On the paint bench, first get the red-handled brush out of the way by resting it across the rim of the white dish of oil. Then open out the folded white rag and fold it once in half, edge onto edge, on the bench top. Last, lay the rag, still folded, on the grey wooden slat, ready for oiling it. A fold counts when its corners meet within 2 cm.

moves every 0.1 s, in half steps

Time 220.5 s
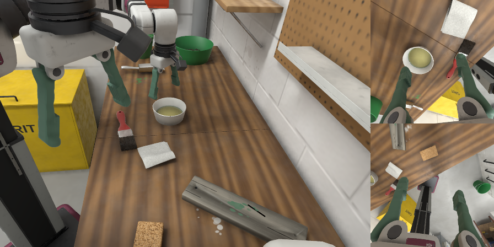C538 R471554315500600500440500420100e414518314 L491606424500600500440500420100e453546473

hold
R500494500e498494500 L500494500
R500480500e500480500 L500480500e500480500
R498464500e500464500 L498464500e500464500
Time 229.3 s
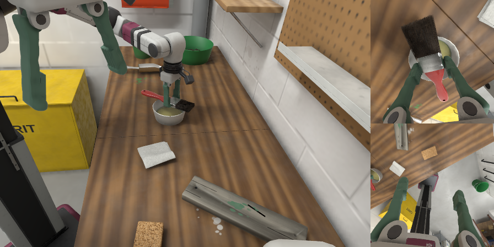C538 R471540315500600500440500420100e414504314 L496629443500600500450500413050e441566470

L502508498
L502518498
L502518498502500500500
L500514498502500500524
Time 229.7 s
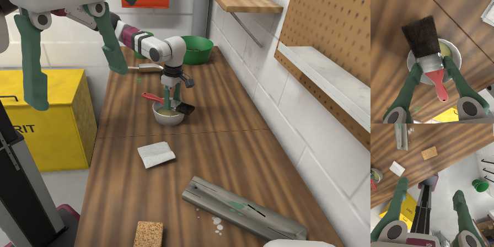C538 R471540315500600500440500420100e414504314 L497632442500600500450500413050e440569468

L498508498
hold
hold
hold
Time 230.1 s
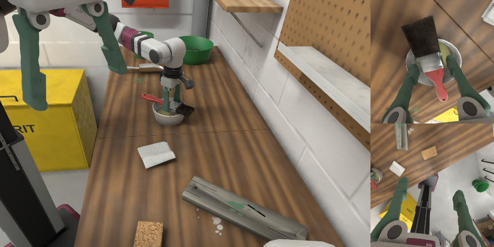C538 R471540315500600500440500420100e414504314 L496633442500600500450500413066e440570467

hold
hold
hold
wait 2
L500482500
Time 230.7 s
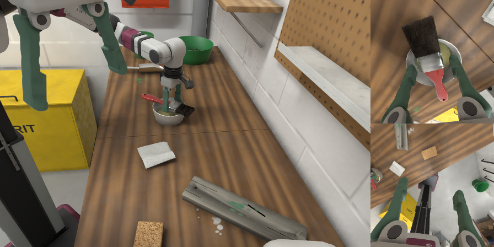C538 R471540315500600500440500420100e414504314 L496633442500600501450500413074e440570467

L498462496500496498500
L490448475506482498500
L479442447508470500500
L469456424502462498500
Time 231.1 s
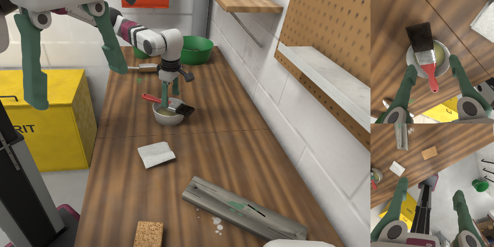C538 R471540315500600500440500420100e414504314 L494622436501600504461504408074e442566469

L462482408494458498482
L460504400486456499500
L462520400482454499500
L464534406480454501500
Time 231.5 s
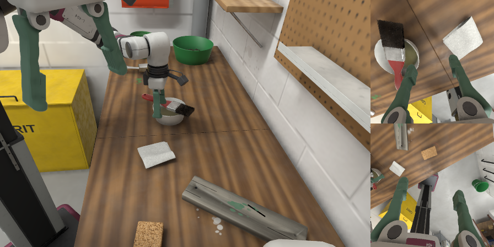C538 R471540314500600500440500420100e414504314 L486622415503600496494496400070e438581457

L466546410482454503500
L469558420488456505500
L472566434498460508500
L481562457510468505500
